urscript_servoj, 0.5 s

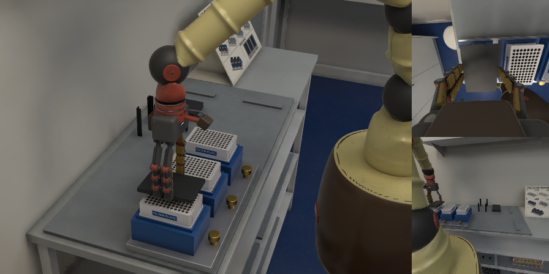R joints -18 14 28 89 4 50 29, 578 192 1035, -2 5 -100, -25 -97 -4, 89. Torso joints 262. Base. Camera 443 1133 1752, 5 -84 -53, -100 -8 3
servoj([-0.3078, 0.2409, 0.4857, 1.5455, 0.0737, 0.8707, 0.5139])
rq_move(84)
set_torso([0.262])
set_base([0.000, 0.000, 0.0000])

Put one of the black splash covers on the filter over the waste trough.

servoj([-0.3312, 0.2587, 0.4905, 1.5350, 0.0824, 0.8569, 0.5302])
rq_move(95)
set_base([0.000, 0.000, 0.0003])
